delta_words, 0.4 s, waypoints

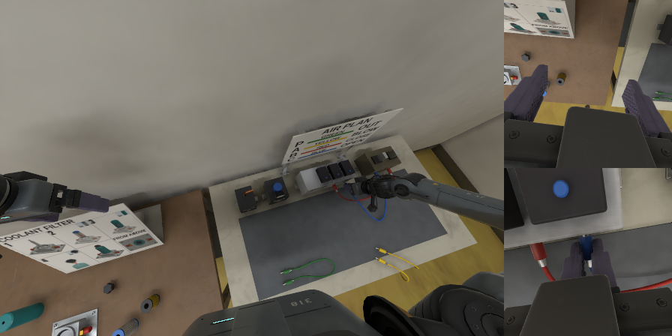R 474 801 212, -8 96 27, 96 0 28, 14. L -374 367 46, 0 100 0, 98 0 19, 94. Base. Head -11 69. Camera 857, 0 93 36, 100 0 0

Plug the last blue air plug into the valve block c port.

R left 3 away 12 tipaway 0 close 14 L right 0 B500500500
